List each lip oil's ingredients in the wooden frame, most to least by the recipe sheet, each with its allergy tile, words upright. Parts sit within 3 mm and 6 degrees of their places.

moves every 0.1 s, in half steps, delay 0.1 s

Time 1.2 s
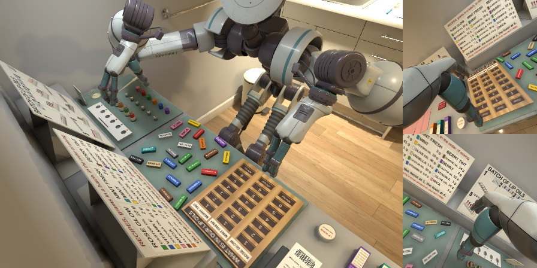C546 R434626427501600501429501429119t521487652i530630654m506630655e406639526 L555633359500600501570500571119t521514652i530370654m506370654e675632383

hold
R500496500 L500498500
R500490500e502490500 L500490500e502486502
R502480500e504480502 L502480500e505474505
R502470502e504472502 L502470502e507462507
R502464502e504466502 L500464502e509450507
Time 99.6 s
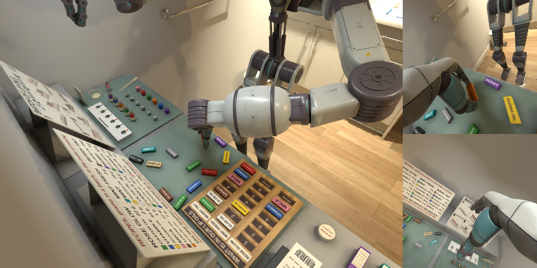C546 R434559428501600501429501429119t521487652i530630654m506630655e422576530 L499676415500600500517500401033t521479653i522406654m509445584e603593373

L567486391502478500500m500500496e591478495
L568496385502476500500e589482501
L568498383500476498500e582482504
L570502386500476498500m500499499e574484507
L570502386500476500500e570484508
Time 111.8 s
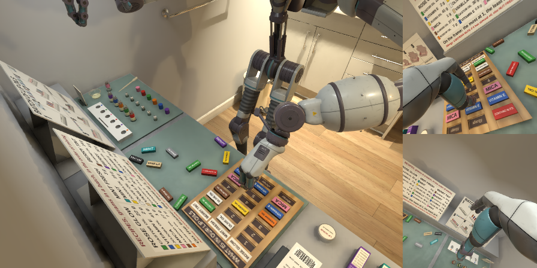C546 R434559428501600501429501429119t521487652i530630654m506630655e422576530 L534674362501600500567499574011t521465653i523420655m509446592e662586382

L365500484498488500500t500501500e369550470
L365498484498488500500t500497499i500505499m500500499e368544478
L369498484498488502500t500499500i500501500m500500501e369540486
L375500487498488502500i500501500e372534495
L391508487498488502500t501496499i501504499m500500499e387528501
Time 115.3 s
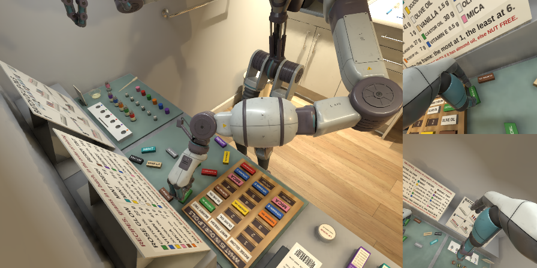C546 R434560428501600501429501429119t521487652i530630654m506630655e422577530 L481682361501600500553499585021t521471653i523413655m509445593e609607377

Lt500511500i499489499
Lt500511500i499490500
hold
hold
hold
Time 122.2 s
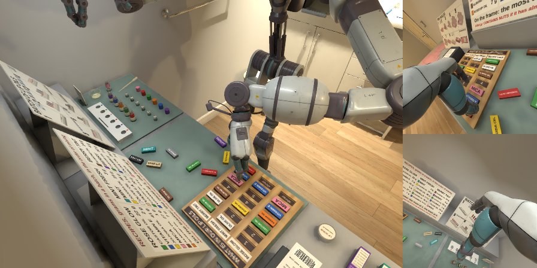C546 R434560428501600501429501429119t521487652i530630654m506630655e422577530 L527674379502600499487501599044t521486653i521397655m509446593e633606379

L471510591502534500500e477518503
L478526568502526500500e481520506
L487536545502516500500
L493538523502508502500
L497526508
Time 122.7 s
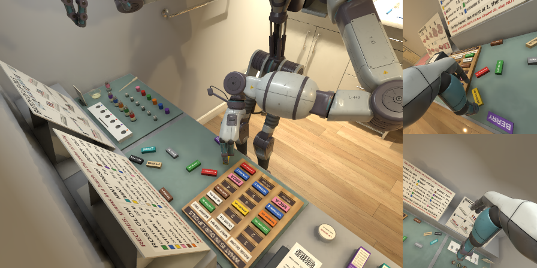C546 R434560428501600501429501429119t521487652i530630654m506630655e422576530 L520680402502600499516501599044t521486653i521397655m509446593e627612381

L500512502
hold
hold
hold
L500510500
L500520500
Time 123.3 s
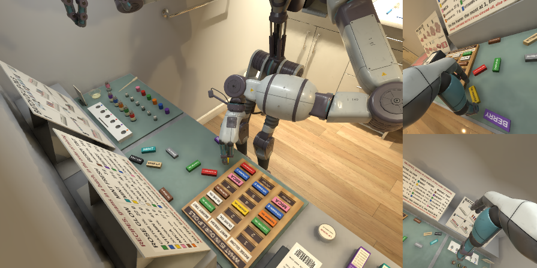C546 R434559428501600501429501429119t521487652i530630654m506630655e422576530 L520682402501600499516500599044t521486653i521397655m509446593e628613381

L500524500
L500520498t500498500i500502500
L500514498t500494500i500505500
L500508500t500491500i500508500
Lt500495500i500505500
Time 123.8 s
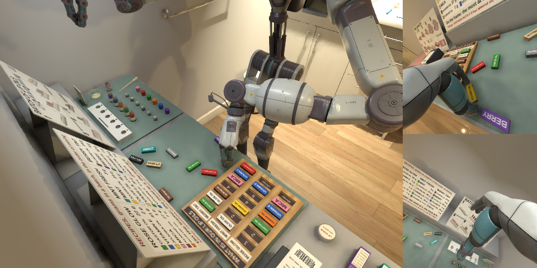C546 R434559428501600501429501429119t521487652i530630654m506630655e422576530 L520687402501600499516500599041t521484653i521400655m509446593e628616383

Lt500497500i500505500
Lt500499500
Lt500493499i501508499m500500497
L500496500t501487498i502513498m500501496
L500478500t501486498i502513498m500501496e497486492
L500460496500504500500t501485498i502515498m500500496
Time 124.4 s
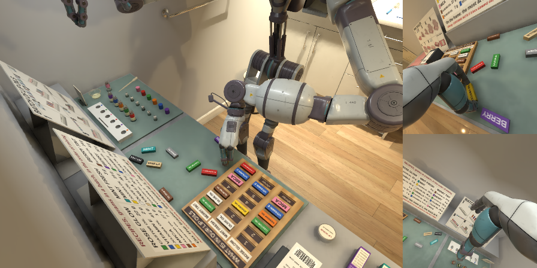C546 R434560427501600501429501429119t521487652i530630654m506630655e422577530 L520688402501600499516500599033t521479653i521406655m509446590e628616383

L500450480500516498500m500500496
L505452462500530498500m500500496
L508458432500552500500m500500496
L511470411502570500500
L512484399502578502500m500500496e605408500
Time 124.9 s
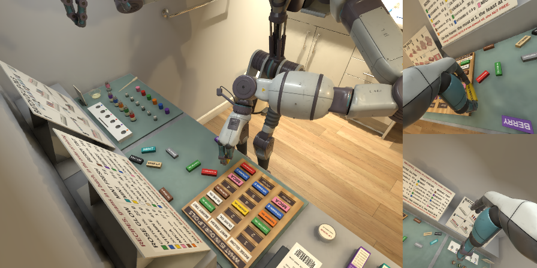C546 R434560428501600501429501429119t521487652i530630654m506630655e422577530 L520675391502600499545500589032t521479653i522406655m509447583e637604379

L514496399502578504500e586420506
L513498409502570504500e564438508
L510498421502558504500t502485498m500498499e538454505
L507498428502552502500e518462498
L508500434502550502500e505464495
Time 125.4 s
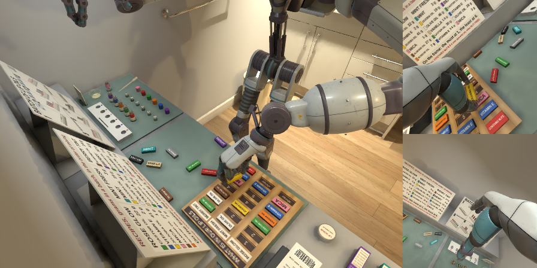C546 R434559428501600501429501429119t521487652i530630654m506630655e422576530 L523674368502600499589499545033t521479653i522406655m509445580e656585379

L507500438502544502500e497470494
L505498440502540502500
L506504446502538502500
L506502446500538502500
L505500442500540500500
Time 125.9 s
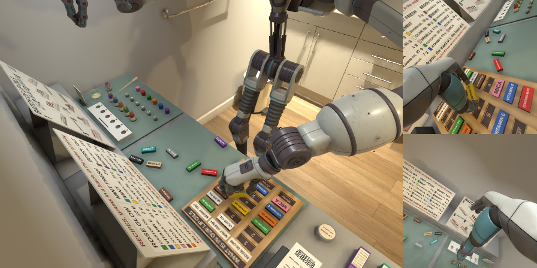C546 R434560428501600501429501429119t521487652i530630654m506630655e422576531 L525674354500600500600500509033t522479653i522406655m509445579e654579377

L505500440500544498500e470534494
L505502440500546498500e464552498
L505504438500548500500e452556496
L505498422500556500500e426558493
L510504413500564498500e395550487
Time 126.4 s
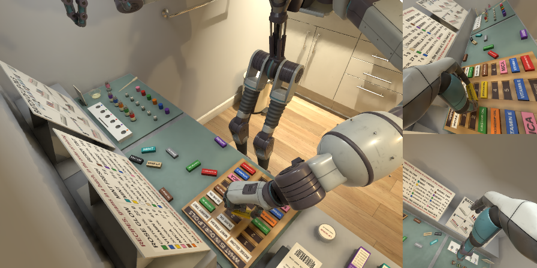C546 R434559427501600501429501429119t521487652i530630654m506630655e422577530 L526673336499600500593501463033t522479653i522406655m509445579e645588376

L507514422500560498500
L503522438498548496500
L503532462498530496500
L502532480498514496500
L503522492
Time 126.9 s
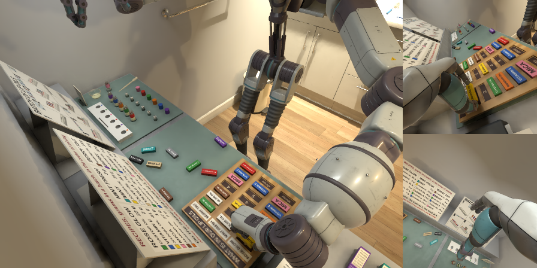C546 R433560427501600501429501429119t521487652i530630654m506630655e422577530 L528679320498600502569503428033t522479653i522406655m509445579e619598374

hold
hold
hold
hold
hold
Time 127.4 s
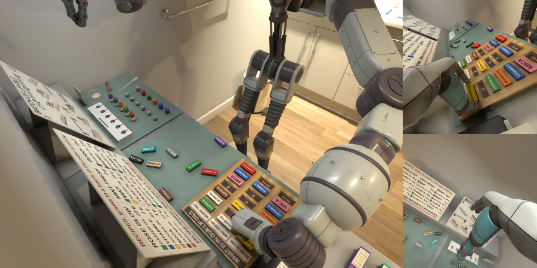C546 R434559428501600501429501429119t521487652i530630654m506630655e422577530 L528681320500600501569501427033t522479653i522406655m509445579e617599374

L498502502
L498504502
L498506502500502500500
L500508500
L500506500
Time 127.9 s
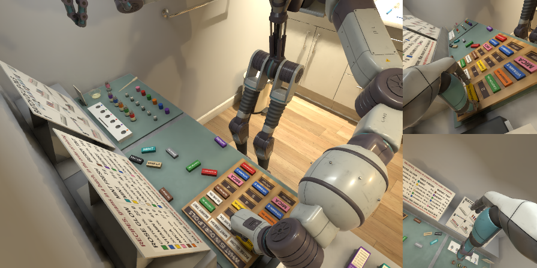C546 R434559428501600501429501429119t521487652i530630654m506630655e422577530 L528682320500600501568501427033t522479653i522406655m509445579e616599374

L500504500
hold
L500502500
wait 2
Lt500488499i501510499m500500499
Lt500496500i500503500m500500499
Lt500501500i500499500m500500501
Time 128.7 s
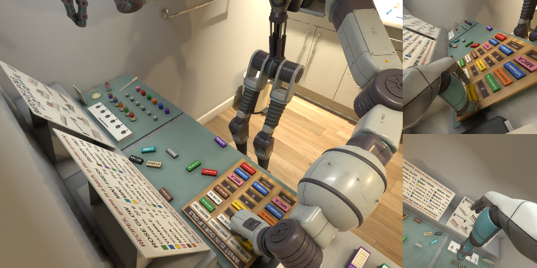C546 R434560428501600501429501429119t521487652i530630654m506630655e422577530 L528683320500600501568501427033t522479653i522406655m509445579e615600375

Lm500500501
Li500499500
Lt500501500i500499500
Lt500503500i500497500
Lt500505500i500494500m500501504
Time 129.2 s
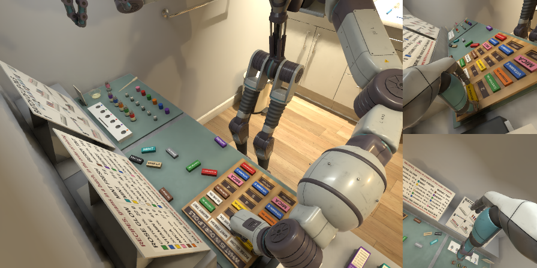C546 R434560428501600501429501429119t521487652i530630654m506630655e422577530 L528683320500600501568501427036t522482653i521404655m509445580e615600375

Li500494500m500500507
Lt500501500i500497500m500501509
L500496500m500500507
L500478500m500500505
L498460502t500501500i500499500m500500503
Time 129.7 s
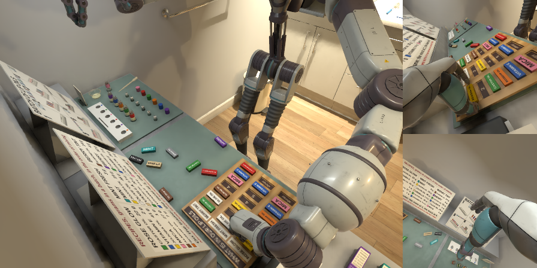C546 R434560428501600501429501429119t521487652i530630654m506630655e422577530 L528683320500600501568501427043t522485653i521399655m509446589e616600375

L482458512e509478493
L465468526m500500501e497484496
L437482541e480496498
L413492554e466504500
L402504565500502500500e453512502
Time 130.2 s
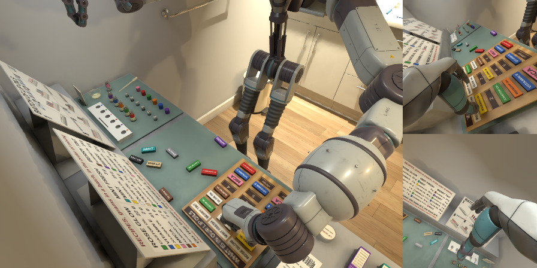C546 R434559428501600501429501429119t521487652i530630654m506630655e422576530 L523674324500600501568501427044t522486653i521398655m509446592e616596373

L397500566e449510504
L397498568500502500500e443508505
L399500570e439510507
L397500570e435510508
L397498566500502502500e432508512
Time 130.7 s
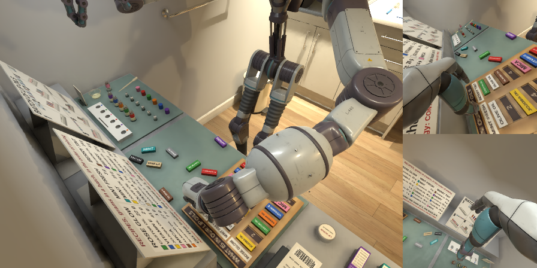C546 R434560428501600501429501429119t521487652i530630654m506630655e422577530 L496674341501600501567500426044t522486653i521398655m509446592e601599375

L402500565e430508514
L408502561e432508516
L426512547e442510517
L448526534e453512519
L471536521e470518515
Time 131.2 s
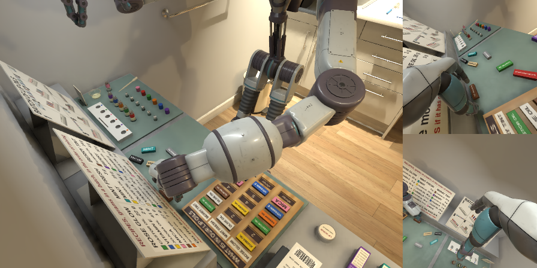C546 R434559428501600501429501429119t521487652i530630654m506630655e422576530 L467675360501600501566500425044t522486653i521398655m509446592e582601379

L489532509
L498520502
hold
hold
L502502500500502500500
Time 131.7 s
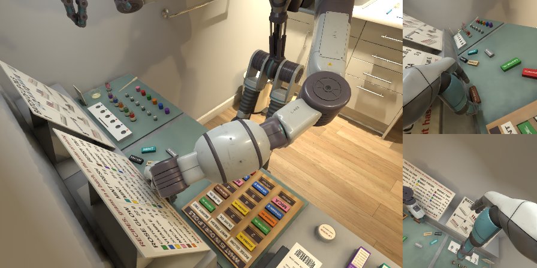C546 R434559427501600501429501429119t521487652i530630654m506630655e422576530 L463681362500600501566500425044t522486653i521398655m509446592e577604381

L500502500
hold
hold
hold
L502510502
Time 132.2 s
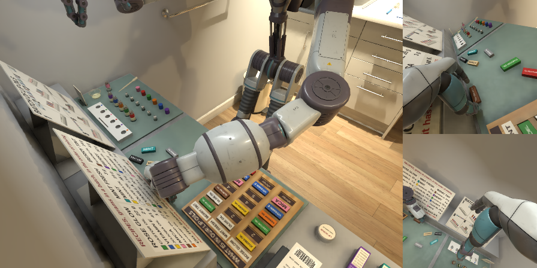C546 R434560427501600501429501429119t521487652i530630654m506630655e422577530 L463681362500600501566500425044t522486653i521398655m509446592e577604381

L502522502
L502526500
L498520498t499498500i500502500
L498512500t499495500i500505500
L500508502t500491500i500508500
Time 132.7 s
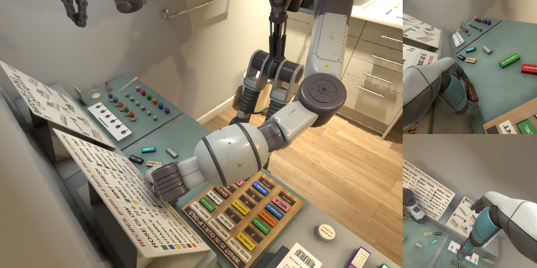C546 R434559427501600501429501429119t521487652i530630654m506630655e422577530 L463686362500600501566500425042t521485653i521399655m509446592e576606383

Lt500491500i500505500
Lt500496500i500505500
Lt500499500
Lt500494499i501509499m500500497
L500496500t501488498i502513498m500501496
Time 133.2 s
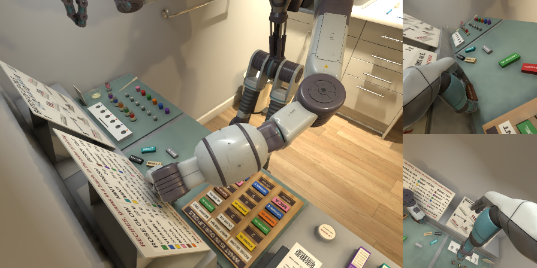C546 R434559428501600501429501429119t521487652i530630654m506630655e422577530 L463687363500600501566500425034t521480654i521405655m509446592e576607383

L500478500t501487498i502513498m500500496
L502458498500496500500t501485498i502515498m500500496
L513448493500482500500m500500496e545474477
L528452487500466500500m500500496e574472469
L547464477500444502500m500500496e609476467
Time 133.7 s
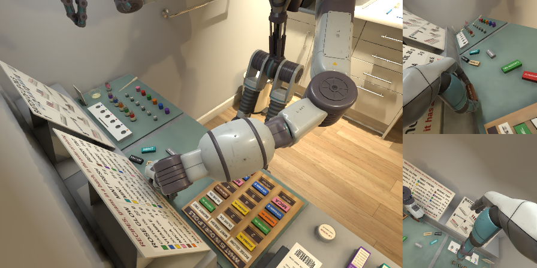C546 R434560428501600501429501429119t521487652i530630654m506630655e422576530 L465678362501600500572500431032t521479653i522406655m509446585e581603380

L560478471502428502500e630478471
L562486469502426502500m500500496
L555496474502432502500
L549500478500436502500
L549500478500438502500t502485498m500498499
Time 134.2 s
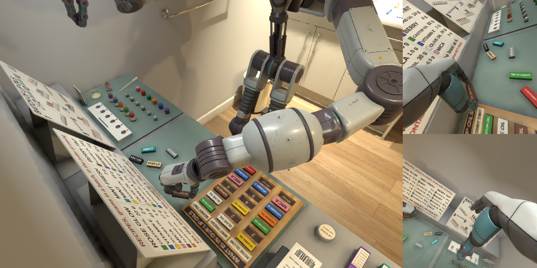C546 R434559427501600501429501429119t521487652i530630654m506630655e422577530 L480674354501600500599499487033t521479653i522406655m509446580e610596373

L549500478500438502500
L549500476500438502500
L549500474500436500500
L551500474500434500500
L554500472500430500500
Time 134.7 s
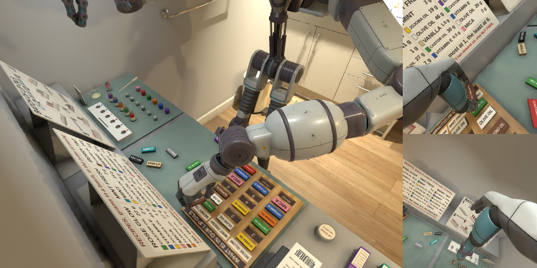C546 R434559428501600501429501429119t521487652i530630654m506630655e422577530 L492674348500600500592500539034t522479653i522406655m509444579e627594374

L562500467498420498500
L569500462498408498500
L573500460498404498500e503516506
L575502459498404498500e490514503
L573500458498402496500e478516501
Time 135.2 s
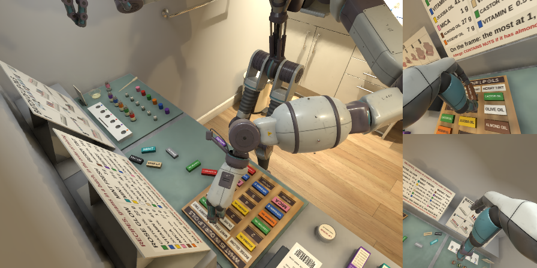C546 R434559428501600501429501429119t521487652i530630654m506630655e422577530 L512674338499600500529500596034t522479653i522406655m509444579e634598376

L575504461500402496500e469520502
L571504462500406496500e466520502
L567504466501414494500e466520502
L554518472501432494500e468522502
L539532480502450496500
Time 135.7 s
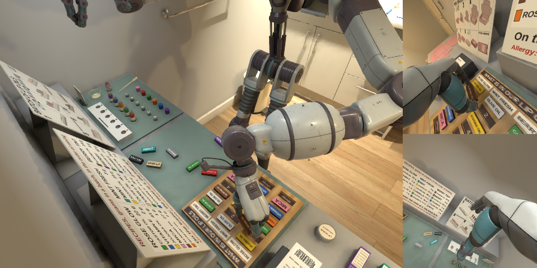C546 R434560428501600501429501429119t521487652i530630654m506630655e422577530 L530674328498600500448499585034t522479653i522406655m509444579e629603377

L524538489502470496500
L510534497500486496500
L502520500
L500508500500498498500
hold
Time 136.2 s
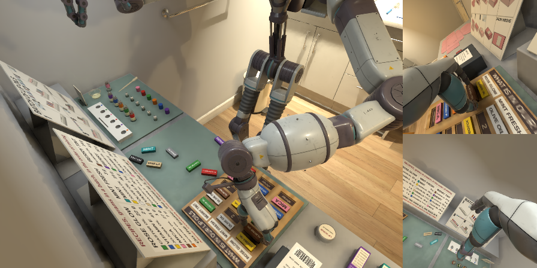C546 R434559427501600501429501429119t521487652i530630654m506630655e422577530 L535682326500600500432500573034t522479653i522406655m509444579e625607378

hold
L502502502
L504504502
L502506500
L500506500
L500506500
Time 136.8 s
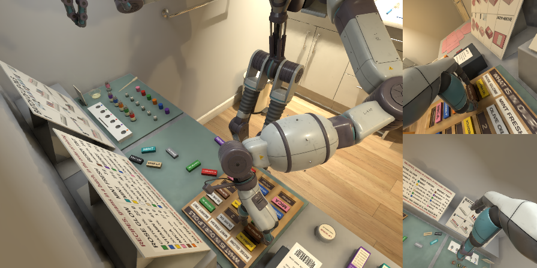C546 R434560427501600501429501429119t521487652i530630654m506630655e422577530 L535682326500600500432500573034t522479653i522406655m509444579e625608378

hold
L500502500
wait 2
Lt500492499i501507499
Lt501500500i500501500
Lt500501500i500499500
hold
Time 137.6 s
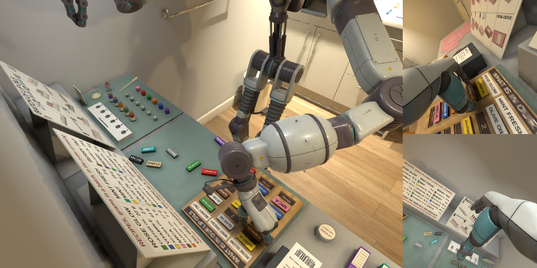C546 R434559428501600501429501429119t521487652i530630654m506630655e422577530 L535683326500600500432500573034t522479653i522406655m509444579e625608379

Lt500501500i500499500
Li500499500
Lt500505500i500495500m500500501
Li500494500m500501506
Lt500503500i500496500m500500507
Li500499500m500500507
